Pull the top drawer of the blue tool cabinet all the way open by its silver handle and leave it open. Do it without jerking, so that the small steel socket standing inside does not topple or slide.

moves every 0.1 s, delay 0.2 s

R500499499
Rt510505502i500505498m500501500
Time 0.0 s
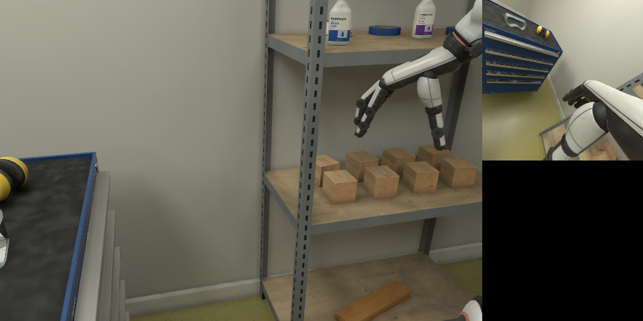C523 R586576463500600500414500552136t521485675i530648677m506649678r482650673l460647646e584510353

Rt552537501i502521490m500513498r500506498l500501499
Rt582581481i505540476m500532493r498517494l496506496
Rt572616452i507548465m500549483r495541479l491514490
Rt516623433i506535472m501552471r494541476l485526478
Rt476589447i503518484m501535475r495529480l487524478
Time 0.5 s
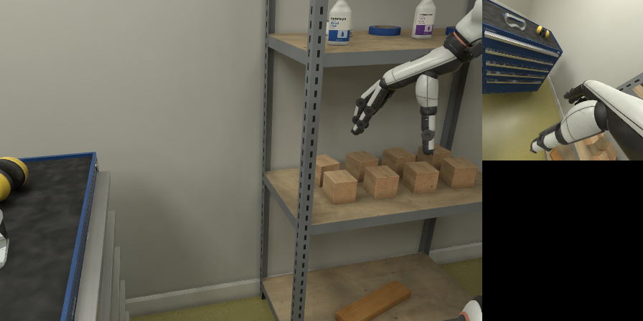C523 R586576463500600500414500552125t573518676i532665670m506663676r482656671l460646646e584510353

Rt473544472i502508492m501513488r497516486l492514486
Rt487512493i501501497m500499500r499509491l496506493
Rt499500500i499476513m500482514r500499501l499500499
Rt501497503i496440517m500449521r503469518l501488507
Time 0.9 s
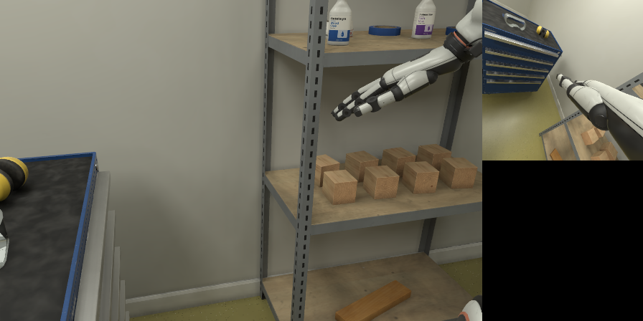C523 R586576463500600500414500552041t586644607i537698645m506715648r475699645l446669628e584510353

Rt505493506i496429504m500428511r505436519l506461513
Rt506493504i497444491m500428495r505426507l509439504
Rt506494504m500457489r503444493l507447494
Ri500490495
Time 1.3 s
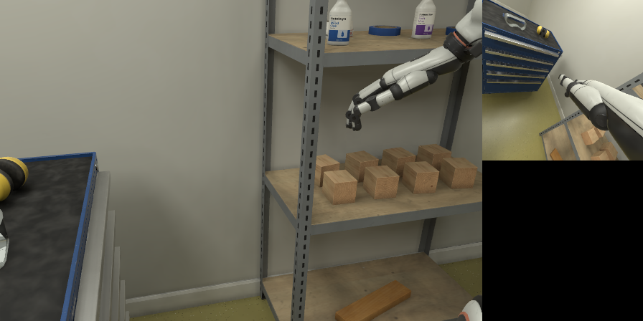C523 R586576463500600500414500552000t587640611i533631657m506649668r479654662l449642641e584510353

Rt502499501m500495498r500490496
Rr500496496l501496496
R499500500r500497497l501497497
R498501500
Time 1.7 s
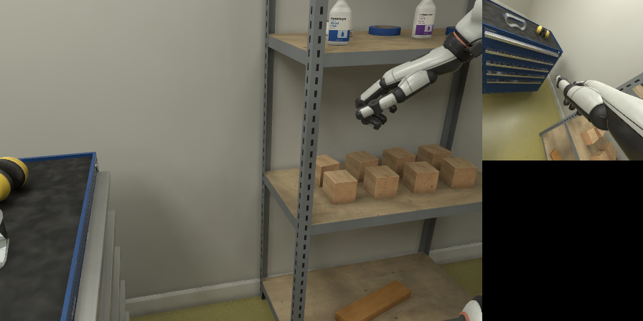C523 R586576463500600500414500552000t592636613i533614649m507620658r481614653l454600632e584510353

R496501499499501500500
R494501499498502500500
R493502500497502500500
R492502500496502500500
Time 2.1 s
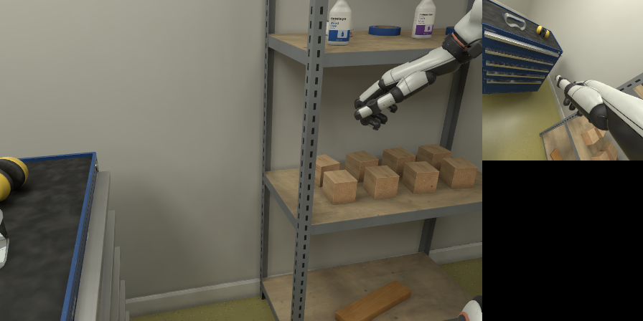C523 R585577463500600499415500552000t592636613i533614649m507620658r481611650l455598629e584510353

R490502500495503501500
R488503499495504501500
R486504499494504501500
R485505500493505501500
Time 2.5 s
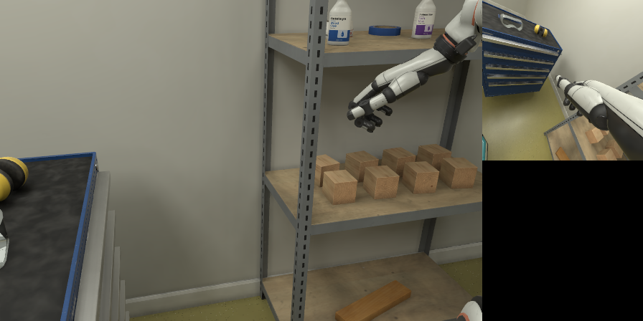C523 R582578463499600493417503555000t592636613i533614649m507620658r481611650l455597629e584510355

R483505501492505501500
R482505500492505501500
R481505499492506501500
R480506499491506501500
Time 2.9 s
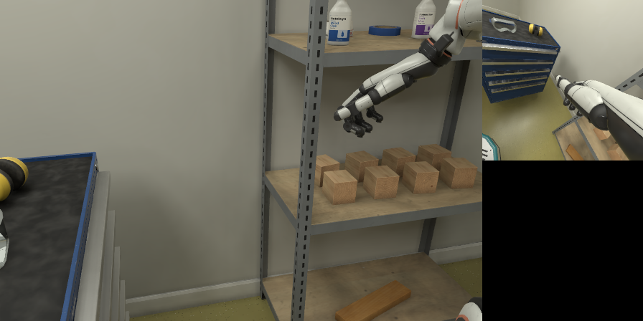C523 R576580463497598482421509560000t592636613i533614649m507620658r481611650l455597629e583511358

R479507499491507502500
R478508499490507502500
R476508499489507502500t500499500
R475508501489507501500
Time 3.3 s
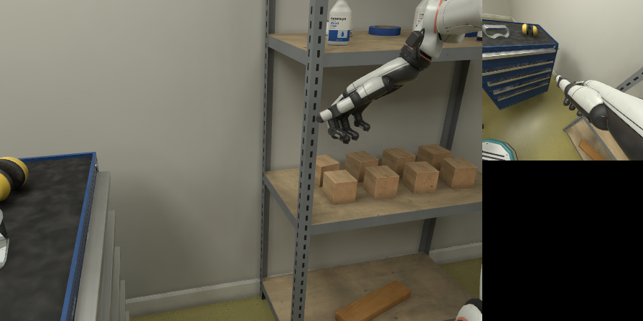C523 R567583462493595469426516566000t592636613i533614649m507620658r481611650l455597629e582512362

R475509501489508501500
R474510501488508502500
R473510500488509502500
R472510499488509502500
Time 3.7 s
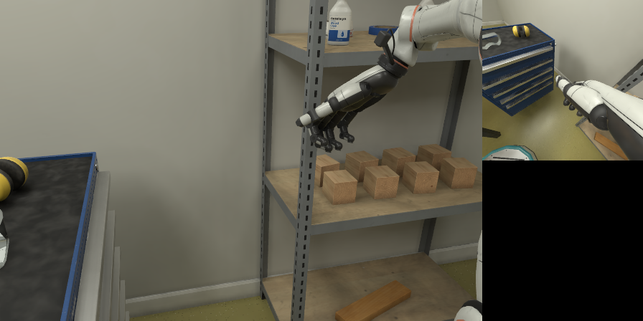C523 R556586462487588454434527570000t592636613i533614649m507620658r481611650l455597629e581514369

R472509498488509502500
R474510498487509502500
R473512498487509502500
R470513498487510502500
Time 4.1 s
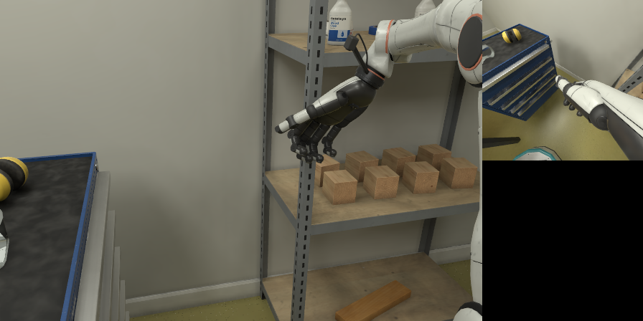C523 R542591462477575439443541572000t592635613i533614649m507620658r481611650l455597629e578518378

R469512498486510502500
R470511499486509502500
R470511499486510502500
R469512497486510502500
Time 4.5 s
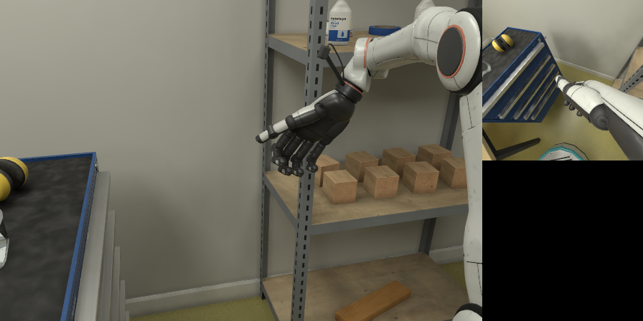C523 R528596461466560428452555568000t592635613i533614649m506620658r481611650l455597629e575522385

R470512496486510502500
R473511496486510502500
R472511497486510502500
R469512497486510502500
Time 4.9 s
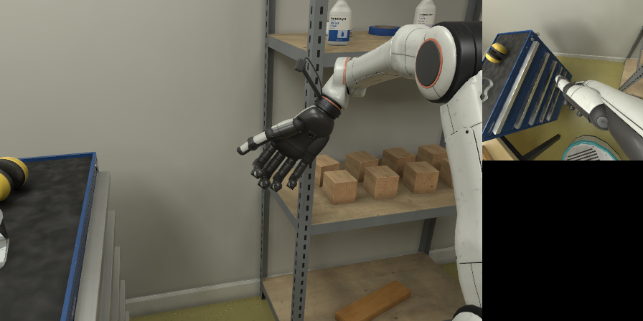C523 R516600460455545423459566562000t592635613i533614649m506620658r481611650l455597629e573525389

R470512497487510502500
R472512496487510501500
R472511497486510501500
R472511497486510502500
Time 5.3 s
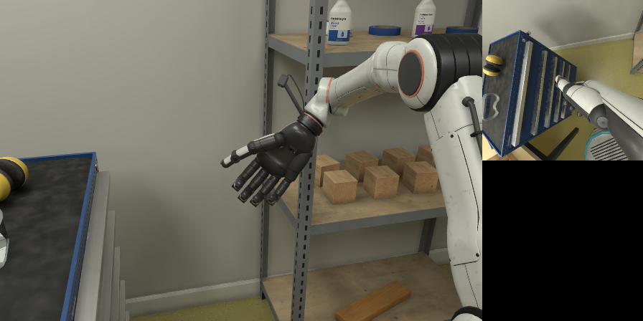C523 R502604460443526422465578552000t592635613i533614649m506620658r481611650l455597629e569529394

R472512497487510502500
R473512496488510501500
R473511496487510501500
R475510496488509501500
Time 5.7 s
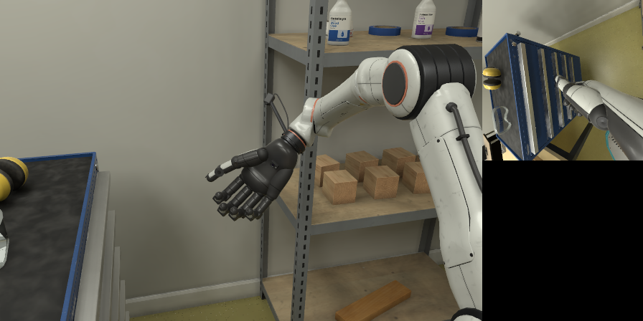C523 R490609459432509427469587539000t592635613i533614649m506620658r481611650l455597629e565534398

R476509496488509501500
R476509495488509501500
R477509495489508501500
R478509496489508501500
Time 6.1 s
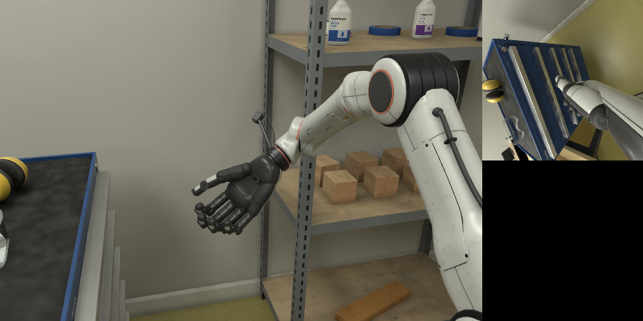C523 R477613459423494436471592526000t592635613i533614649m506620658r481611650l455597629e562537400

R479509497490508501500
R479508497490507501500
R480506497491507501500
R482506497491507501500
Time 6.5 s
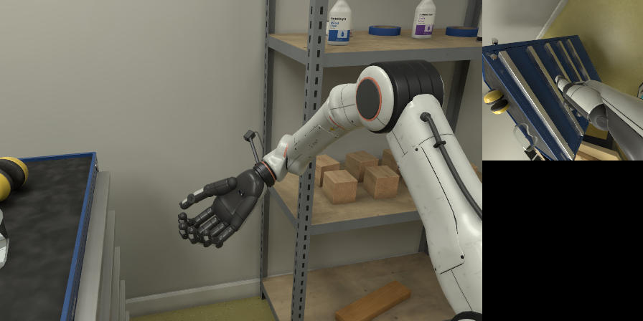C523 R467617458417482447472595513000t592635613i533614649m506620658r481611650l455597629e558540402

R483505496492506500500
R484505496493505500500
R485504496493505501500
R487504496493505500500
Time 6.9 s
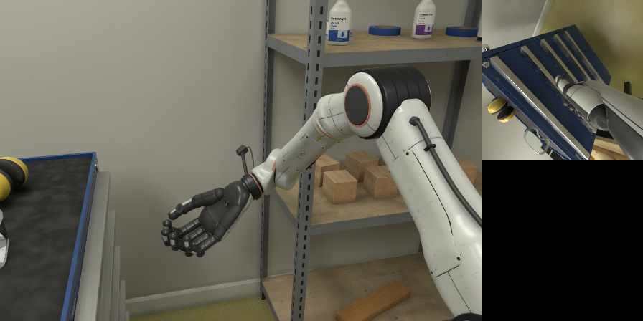C523 R458619458413474458471596502000t592635613i533614649m506620658r481611650l455597629e554542402

R490504497494504500500
R491503497495503500500
R492503497496503500500
R494501498497503500500
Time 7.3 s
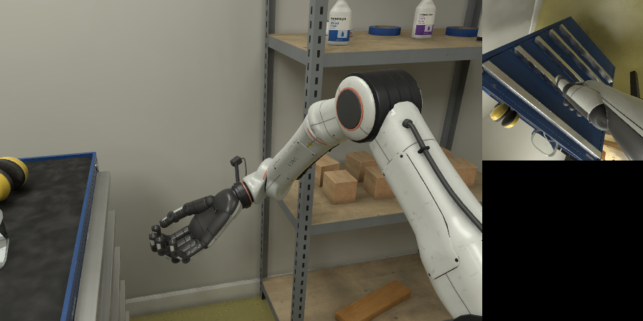C523 R452622457411469468470595494000t592635613i533614649m506620658r481611650l455597629e550543402

R497501499498502500500
R498500499
hold
hold
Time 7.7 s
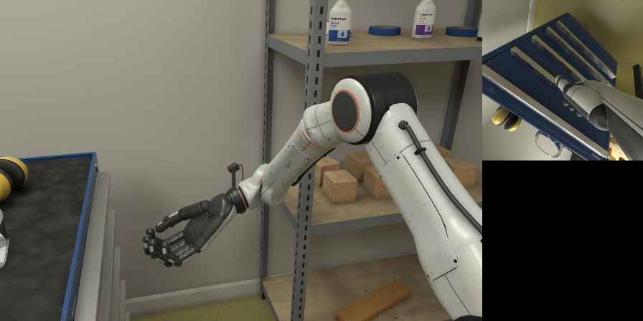C523 R449623457410468472469595491000t592635613i533614649m506620658r481611650l455597629e549544402

R500499499
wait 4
R501498499
hold
R501498498
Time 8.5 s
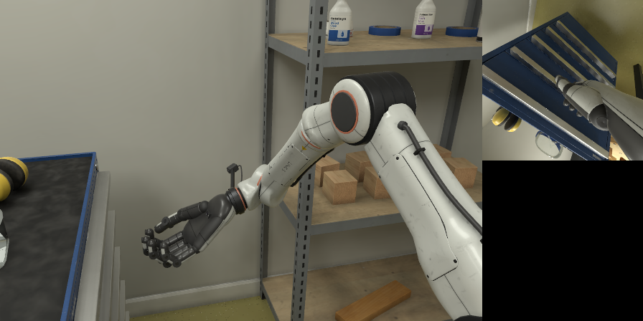C523 R449623457410468472469595491000t592635613i533614649m506620658r481611650l455597629e549544402

hold
hold
R500499499
R498499499
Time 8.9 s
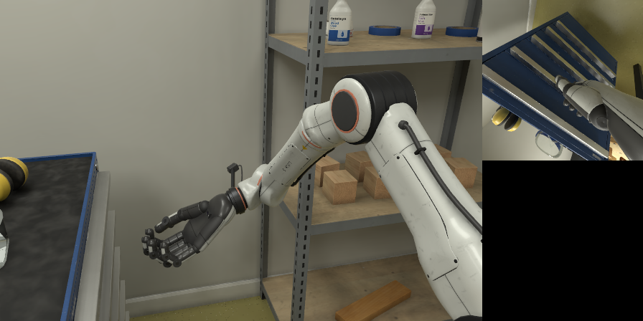C523 R449622457410468472469595491000t592635613i533614649m506620658r481611650l455597629e549543402

R496500498
R494500497
R492498496
R489497496501499500500
R487497496
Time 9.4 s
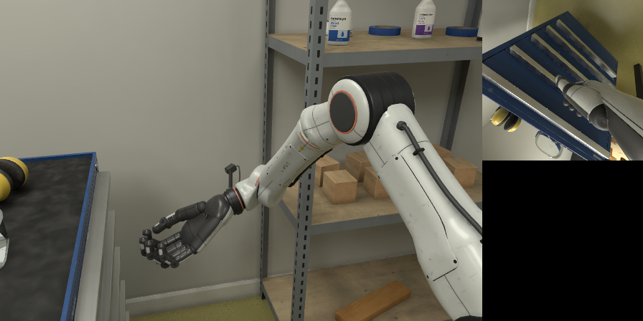C523 R447623456410468472469595491000t592635613i533614649m506620658r481611650l455597629e548544402

R486498496501499500500
R486499495501499500500
R486500496502499500500
R485499495
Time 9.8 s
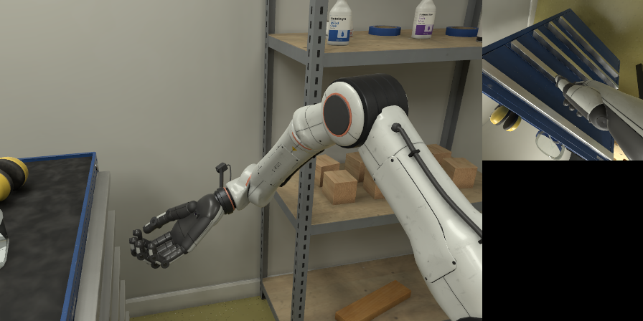C523 R441622455410468470469595492000t592635613i533614649m506620658r481611650l455597629e546545401

R485498494
R485497494501500500500
R486498495501499499500
R486499495501499499500
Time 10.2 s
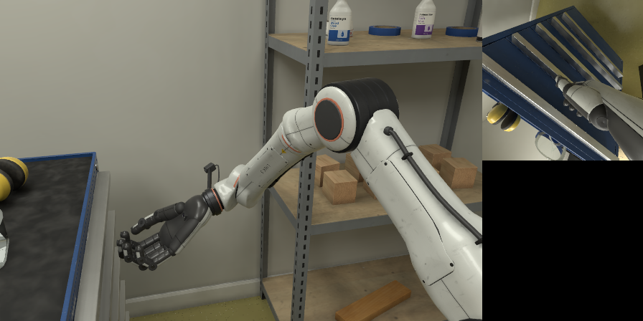C523 R434622453411468468469595493000t592635613i533614649m506620658r481611650l455597629e542546400

R488499496501499500500
R489499496501499500500
R490499496
R491498496501500500500
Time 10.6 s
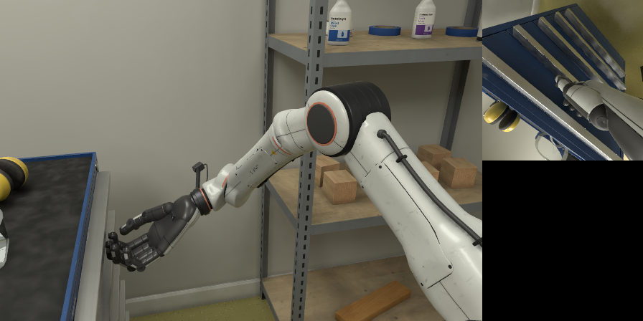C523 R428622451411469466469595494000t592635613i533614649m506620658r481611650l455597629e539548400

R493498497
R495499498501500500500
R497499499
R499498499
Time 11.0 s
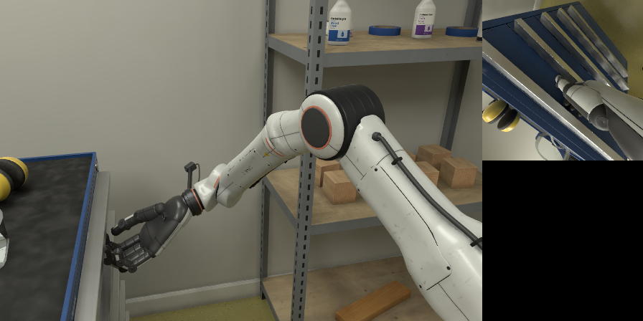C523 R424622450411470465470595495000t592635613i533614649m506620658r481611650l455597629e537548399

hold
hold
hold
hold
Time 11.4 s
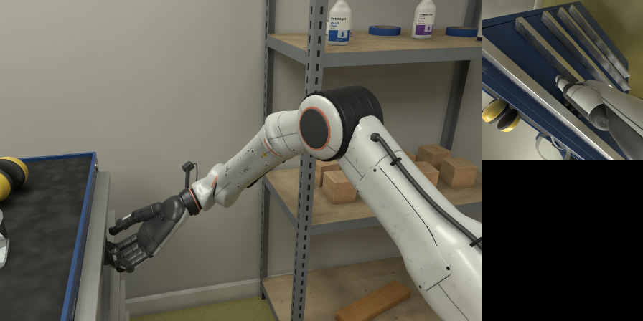C523 R423621450411470465470595495000t592635613i533614649m506620658r481611650l455597629e537548399

R500498499500501500500
R500498499500502500500
R501498498500503500500
R501498499500504500500
R501498499499505500500
R501499499499505500500
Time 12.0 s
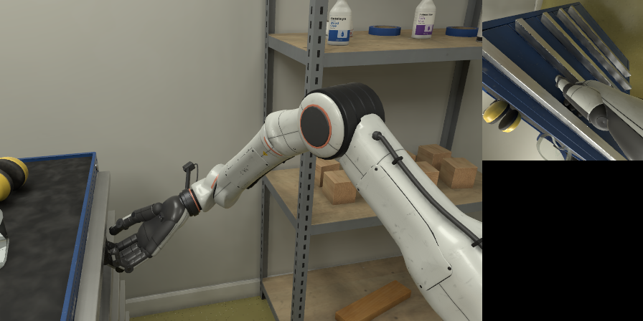C523 R423621450410470468470595496000t592635613i533614649m506620658r481611650l455597629e537547398

R501498499500504500500
R501498499500503500500
R501499498500503500500
hold
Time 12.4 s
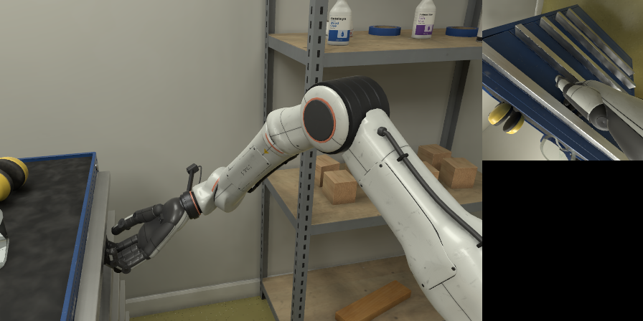C523 R423621450408470474469595497000t592635613i533614649m506620658r481611650l455597629e538544396

R500498498
hold
R499499499
hold
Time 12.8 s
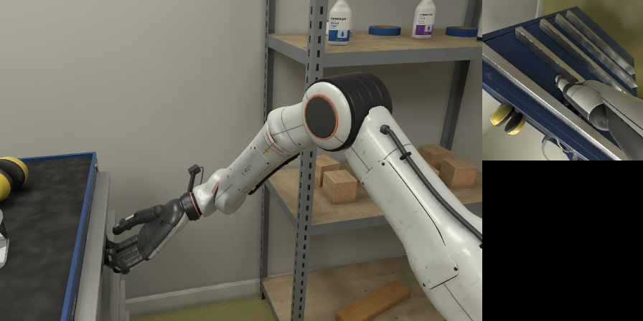C523 R423621450408470476469595498000t592635613i533614649m506620658r481611650l455597629e538543395

hold
R500499499
hold
R499498499
Rm501500500
R501499499
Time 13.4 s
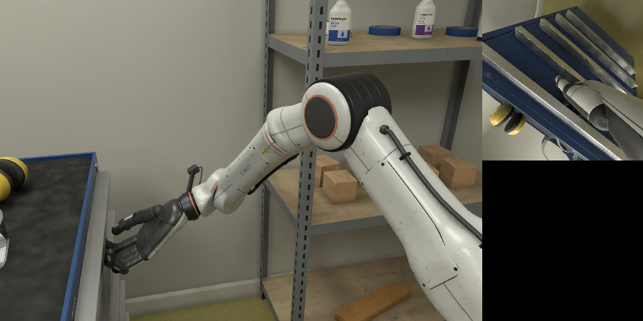C523 R422621450408470476469595498000t592635613i533614649m506619658r481611650l455597629e538543395

hold
hold
hold
Rm499500500
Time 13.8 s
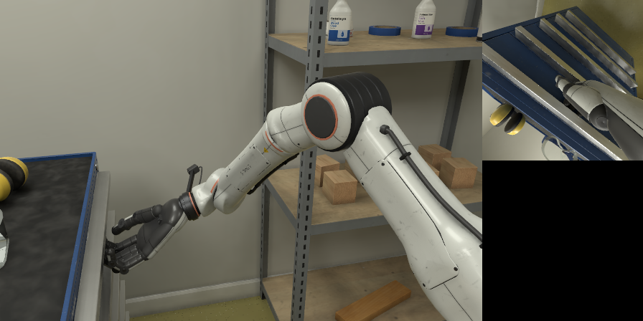C523 R423621449408470476470595498000t592635613i533614649m507619658r481611650l455597629e538543395

hold
R500498500
hold
R501498499
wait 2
R500498499
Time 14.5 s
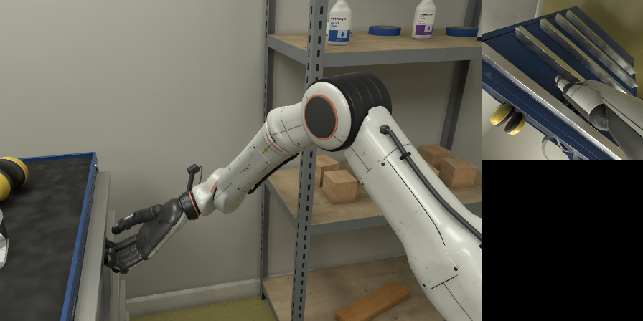C523 R423620450408470476469595498000t592635613i533614649m506619658r481611650l455597629e538543395

R501497499
R501496499
R501496500
R501496500
hold
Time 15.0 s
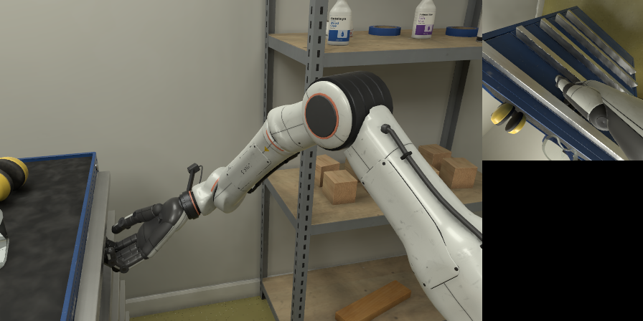C523 R423620449408470476469595498000t592635613i533614649m506619658r481611650l455597629e538542394

R501497499
R500496499
R500495500
R500495500
